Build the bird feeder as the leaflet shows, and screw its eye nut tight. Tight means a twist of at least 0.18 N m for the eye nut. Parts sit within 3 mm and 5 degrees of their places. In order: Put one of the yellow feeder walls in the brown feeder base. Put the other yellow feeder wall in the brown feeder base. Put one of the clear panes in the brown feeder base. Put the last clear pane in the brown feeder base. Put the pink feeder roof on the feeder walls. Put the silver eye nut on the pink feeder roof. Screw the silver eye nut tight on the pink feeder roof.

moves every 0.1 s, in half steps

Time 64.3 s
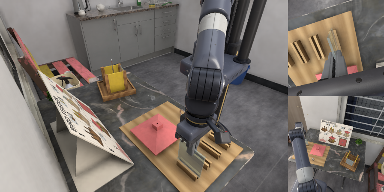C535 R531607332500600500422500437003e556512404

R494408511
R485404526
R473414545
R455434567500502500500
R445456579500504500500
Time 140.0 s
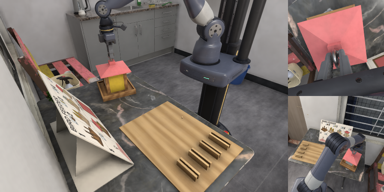C535 R452586467500600500542500409020e525485474

hold
hold
hold
R501500498500492500500
R501500498500456500500
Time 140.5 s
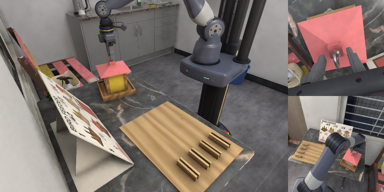C535 R452586467500600500544500410045e525485474

R500498500500418500500
R502498501499400502500
R502500501499396502500
R502498501500396500500
R500498500500396500500
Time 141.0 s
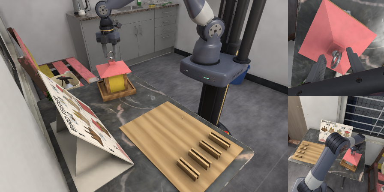C535 R452586467500600500597500477045e525485474

R503498500500396500500
R503500500502396501500
R502500501500394500500
R502498501500394500500
R502498501500396500500
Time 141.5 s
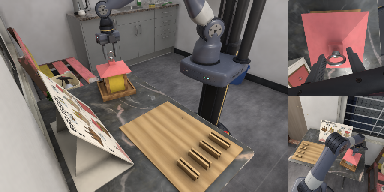C535 R452586467500600500573500568045e525485474

R502500501500396500500
R502500501500396500500
R502498501500394500500
R502498501500396500500
R502498501500402500500
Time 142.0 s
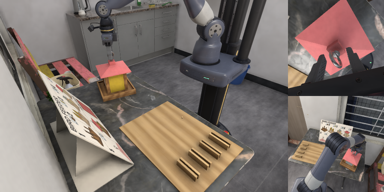C535 R452586467500600500484500599045e525485474

R502498501500438500500
hold
hold
R501500498502500501460
R501500498502500501460
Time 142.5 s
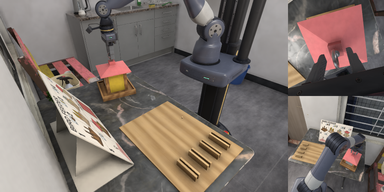C535 R452586467500600500458500591040e525485474

R502498501500500500460
hold
hold
hold
hold
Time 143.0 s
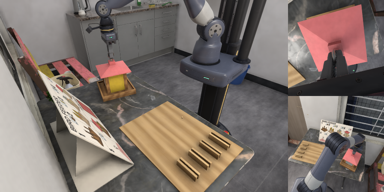C535 R452586467500600500458500591005e525485474

hold
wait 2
R502502501500516500500
R502502501500536500500
R502502501500564500500
R502502501500588500500
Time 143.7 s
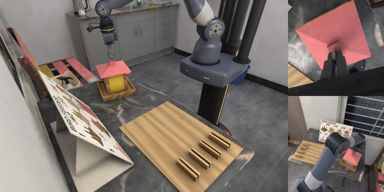C535 R452586467500600500483500599005e525485474

R500502500500598500500
R499502502500602500500
R499502502500602500500
R499502502500602500500
R500502503500600500500
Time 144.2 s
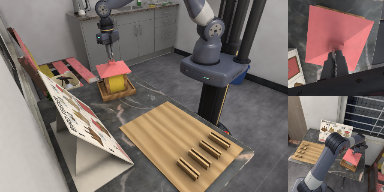C535 R452586467500600500568500573005e525485474

R500502503500602500500
R502502501500602500500
R502502501500602500500
R502502501499602502500
R502504501499602502500
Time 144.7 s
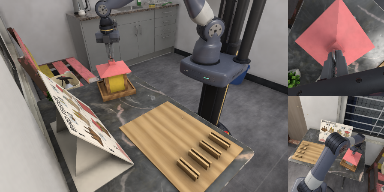C535 R452586467500600500599500489005e525485474

R502504501500602500500
R502502501500602500500
R502502501500602500500
R502502501500596500500
R502502501500560500500
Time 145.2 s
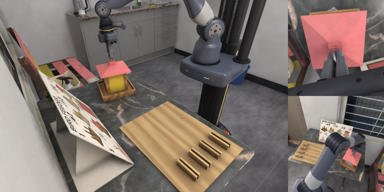C535 R452586467500600500550500414005e525485474

R502502501500522500500
hold
hold
R502502501500500500540
hold
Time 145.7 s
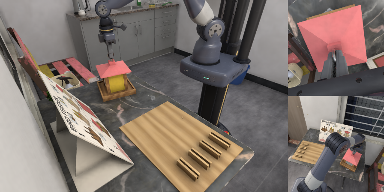C535 R452586467500600500542500409007e525485474

hold
hold
hold
hold
hold
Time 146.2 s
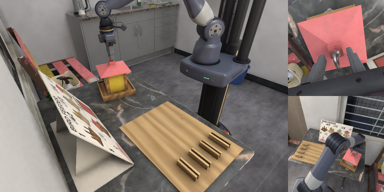C535 R452586467500600500542500409045e525485474

hold
R502500501499492502500
R502500501499456502500
R502498501500418500500
R500498500500400500500
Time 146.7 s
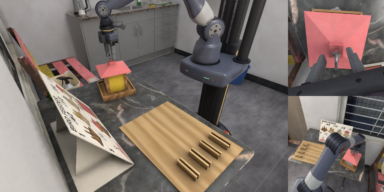C535 R452586468500600500575500434045e525485474

R501498498500394500500
R503500500502394501500
R502500501502396501500
R502498501500396500500
R502498501500396500500
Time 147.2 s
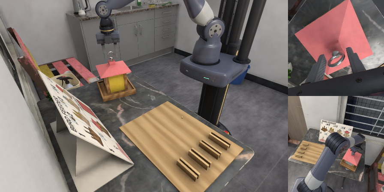C535 R452586468499600500597501525045e525485474

R500498500500396500500
R500498500500394500500
R502498501500394500500
R503500502500396500500
R502500501501396498500
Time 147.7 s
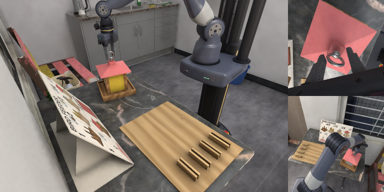C535 R452586468500600499533501595045e525485474

R503498500501396498500
R501498498500394500500
R502500501500402500500
R502500501500438500500
hold
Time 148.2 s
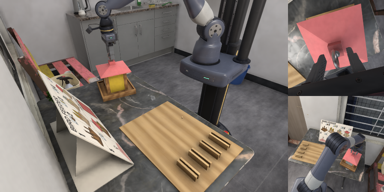C535 R452586467501600500458500591045e525485474

hold
R500498500500500500460
R500498500500500500460
R502500501500500500460
hold
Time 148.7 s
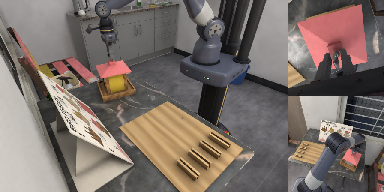C535 R452586467501600500458500591018e525485474

hold
hold
hold
hold
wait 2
R502502501500516500500
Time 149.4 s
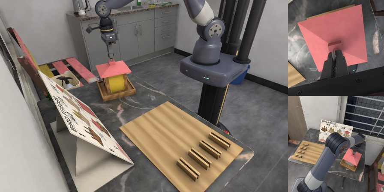C535 R452586467500600500459500591005e525485474

R502504501500534500500
R502504501500550500500
R502504501500560500500
R502502501500566500500
R502502501500568500500
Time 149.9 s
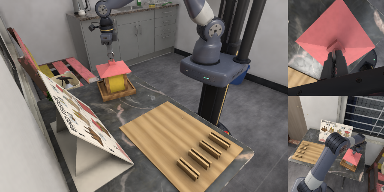C535 R452586467500600500509500600005e525485474

R502502501500568500500
R502502501500568500500
R502502501500568500500
R502502501500568500500
R502502501500568500500
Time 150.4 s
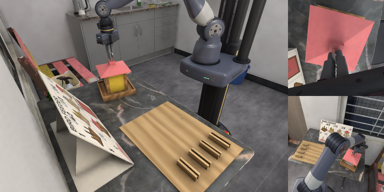C535 R452586467500600500565500576005e525485474

R502502501500568500500
R502502501500568500500
R502502501500568500500
R502502501500568500500
R503502500500568500500
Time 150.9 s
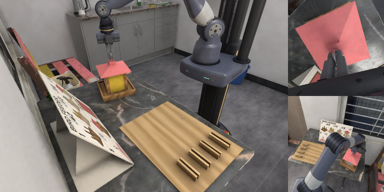C535 R452586467500600500597500523005e525485474

R502502501500568500500
R502502501500568500500
R502502501500568500500
R502502501500568500500
R502502501500568500500
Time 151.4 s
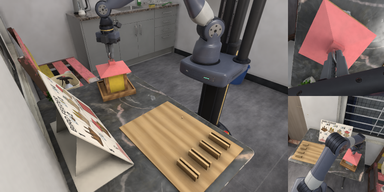C535 R452586467500600500592500462005e525485474

R502502501500568500500
R502502501500568500500
R502502501500568500500
R502502501500568500500
R502502501500564500500
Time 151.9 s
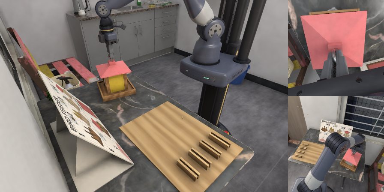C535 R452586467500600500553500415005e525485474

R502502501500540500500
hold
R502502501500504500500
hold
hold
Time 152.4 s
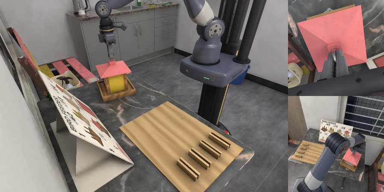C535 R452586467500600500542500409005e525485474

R502502501500500500540
hold
hold
hold
hold
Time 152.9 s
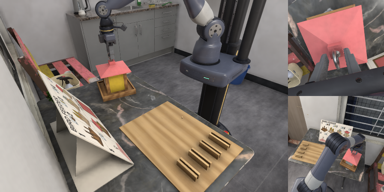C535 R452586467500600500542500409039e525485474

hold
hold
hold
R502498501500492500500
R503498500500456500500
R501498498500418500500
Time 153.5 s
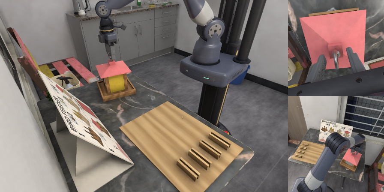C535 R452586467500600500561500421045e525485474

R500500500500400500500
R500500500500396500500
R502498501500396500500
R502498501500394500500
R502498501500396500500
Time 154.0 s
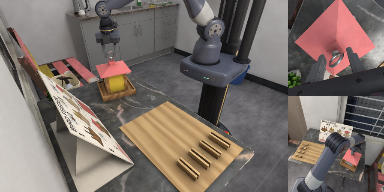C535 R452586468500600500600500507045e525485474

R502500501500396500500
R502500501500396500500
R502498501500396500500
R500498500500396500500
R500500500500396500500
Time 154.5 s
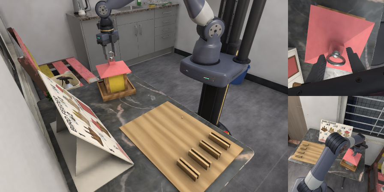C535 R452586468500600500551500586045e525485474

R503500500500394500500
R503500500500394500500
R502498501500396500500
R500498500500402500500
R500498500500438500500
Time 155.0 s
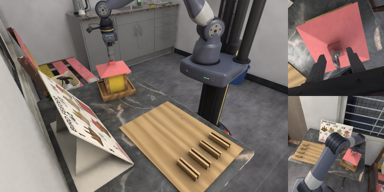C535 R452586467500600500461500592045e525485474

R503500500500478500500
hold
R502498501500500500460
R500498500500500500460
R500498500500500500460
hold
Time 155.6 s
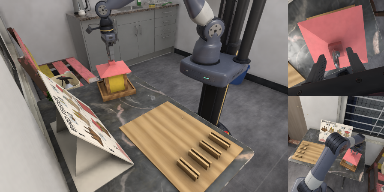C535 R452586467500600500458500591043e525485474

hold
R502500501500500500462
hold
hold
hold
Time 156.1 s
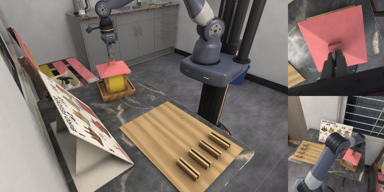C535 R452586467500600500458500591005e525485474

hold
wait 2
R502502501500516500500
R503504500500532500500
R503504500500538500500
R502502501500540500500
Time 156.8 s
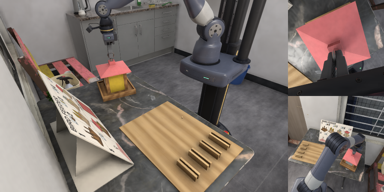C535 R452586467500600500475500597005e525485474

R502502501500542500500
R502502501500542500500
R502502501500540500500
R502502501500540500500
R503502500500542500500
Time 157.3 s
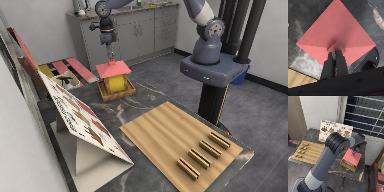C535 R452586467500600500512500599005e525485474

R503502500500542500500
R503502500500540500500
R503504500500540500500
R503504500500542500500
R503504500500542500500
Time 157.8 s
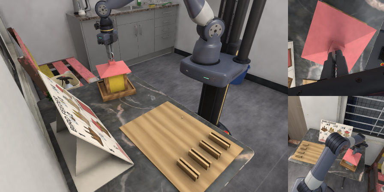C535 R452586468500600500548500588005e525485474

R503504500500540500500
R503502500500540500500
R503502500500540500500
R503502500500540500500
R503504500500542500500
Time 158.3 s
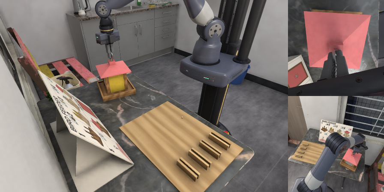C535 R452586468500600500576500565005e525485474

R501504498500542500500
R501504498500540500500
R501504498500540500500
R501504498500542500500
R501504498500542500500
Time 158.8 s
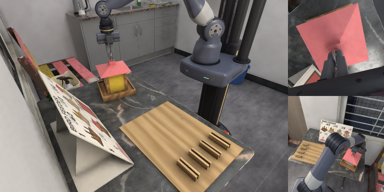C535 R452586468500600500595500532005e525485474

R501504498500540500500
R501504498500540500500
R501504498500542500500
R501504498500542500500
R501504498499540502500
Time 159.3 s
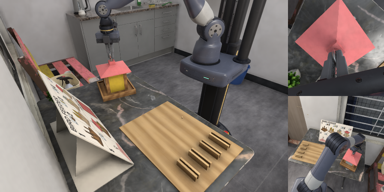C535 R452586468500600500600500494005e525485474

R501504498499540502500
R501504498500542500500
R501504498500542500500
R501504498500540500500
R501504498500540500500
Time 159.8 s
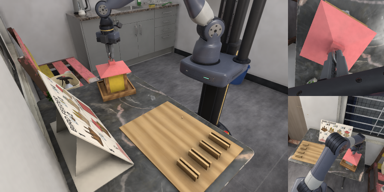C535 R452586468500600500591500458005e525485474

R501504498500540500500
R501504498500542500500
R501504498500542500500
R501504498500540500500
R501504498499540502500
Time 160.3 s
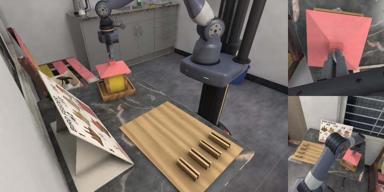C535 R452586468500600500570500428005e525485474

R500504500499542502500
R500504500500542500500
R500504500500538500500
R500504500499524502500
hold
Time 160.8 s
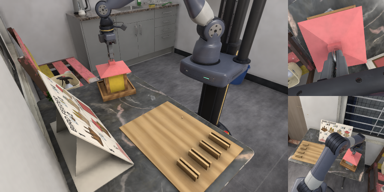C535 R452586467500600500543500410005e525485474

hold
R500500500500500500500
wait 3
R502500501500500500540
hold
hold
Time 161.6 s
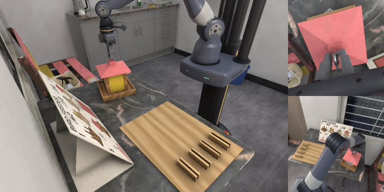C535 R452586468500600500542500409024e525485474

R500498500
hold
hold
R503500500500498500500
R502500501499466502500
